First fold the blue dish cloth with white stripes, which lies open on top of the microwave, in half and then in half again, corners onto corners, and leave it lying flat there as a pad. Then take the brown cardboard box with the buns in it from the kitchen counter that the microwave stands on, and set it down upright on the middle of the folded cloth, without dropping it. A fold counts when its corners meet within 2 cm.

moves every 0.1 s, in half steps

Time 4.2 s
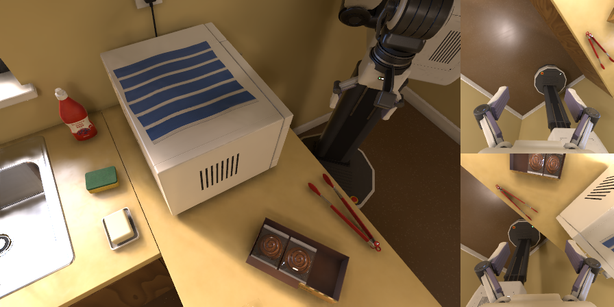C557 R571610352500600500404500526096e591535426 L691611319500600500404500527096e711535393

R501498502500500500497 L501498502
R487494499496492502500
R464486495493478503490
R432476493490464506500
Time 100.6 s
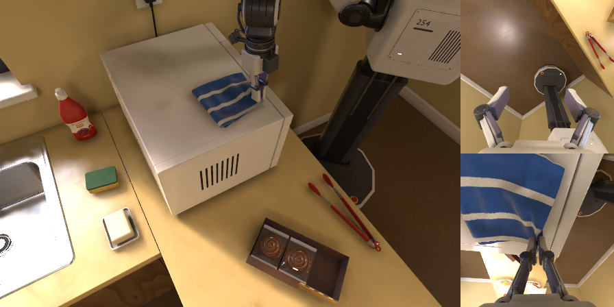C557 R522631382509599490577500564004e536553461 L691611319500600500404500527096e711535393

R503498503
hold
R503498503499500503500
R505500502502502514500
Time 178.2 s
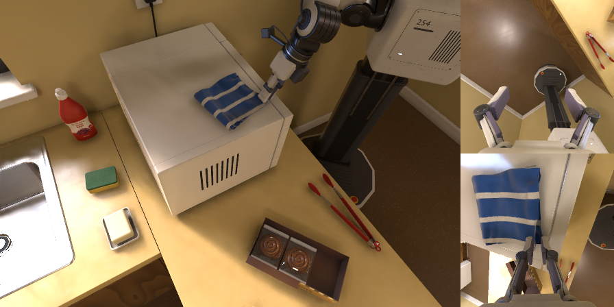C557 R528632384468595501571523566014e554539451 L691611319500600500404500527096e711535393

R490476487508498473500
R482484477509498470491
R477498470508498471500
R477506470507500474500
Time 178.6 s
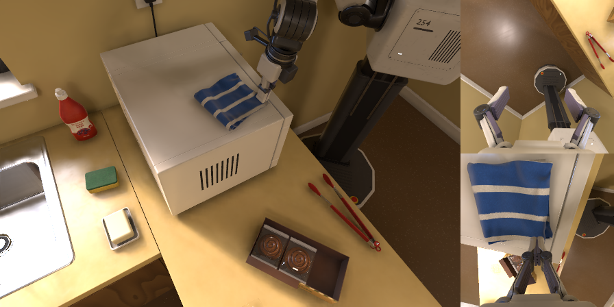C557 R524630379488599507573504568000e550544447 L691611319500600500404500527096e711535393

R486516482504500477500
R496520495503500481500
R508518510501500487500
R516512517499500492500
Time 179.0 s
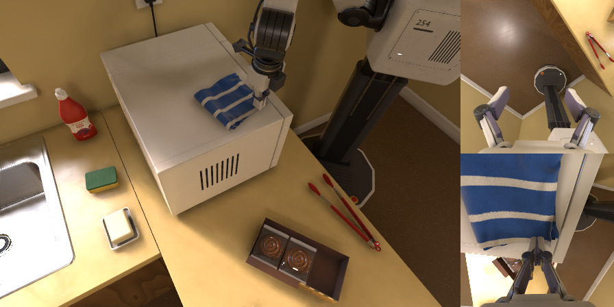C557 R523634378501600509573493568000e545549443 L691611319500600500404500527096e711535393

R518508518
R518506517497502497500
R514506514
R509506511
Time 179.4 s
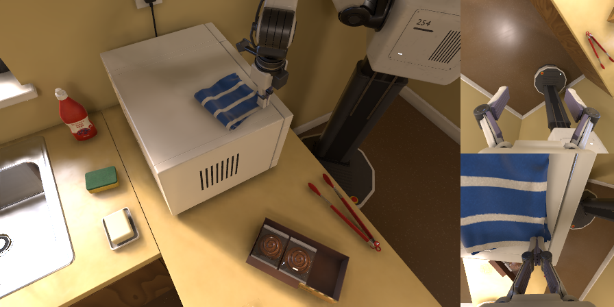C557 R526636381503600507573493567000e543549447 L691611319500600500404500527096e711535393

R505504507
hold
R503500503
R503498503
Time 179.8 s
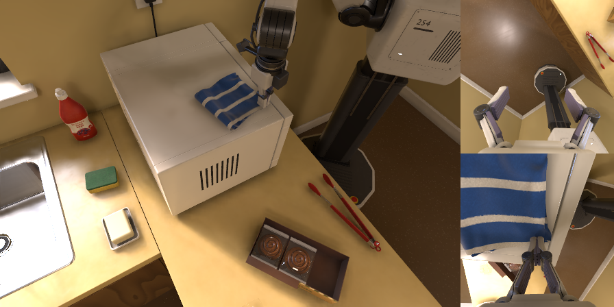C557 R526636381503600507574493567000e543549447 L691611319500600500404500527096e711535393

R505490502504498505500
R506480504508498510500
R512466508511500521500
R518458517513500531500
